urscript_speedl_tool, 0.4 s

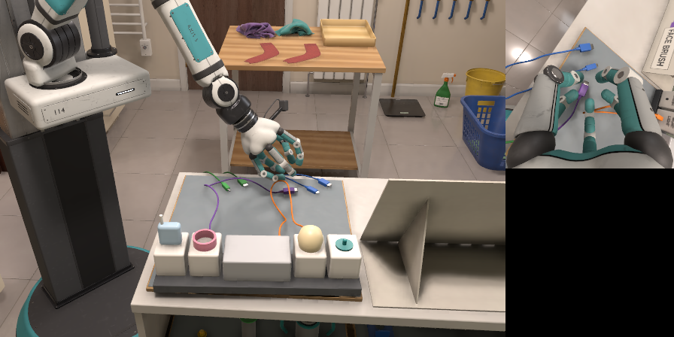R 85 626 1014, 64 77 -4, -30 19 -93, 42, tips 0 -29 146, 27 -9 147, 17 23 147, -17 23 146, -27 -9 146. Base. Camera 1560, 0 53 85, 100 0 0

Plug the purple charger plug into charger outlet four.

speedl(in_tool([-0.030, 0.002, 0.064, 0.13, -0.03, -0.14]), a=5)
rq_move(201)
set_thumb([0.000, 0.001, 0.001])
set_index([0.003, -0.002, 0.003])
set_middle([0.001, 0.003, 0.003])
set_ring([-0.003, 0.003, 0.003])
set_little([-0.003, -0.001, 0.003])
set_base([0.000, 0.000, 0.000])
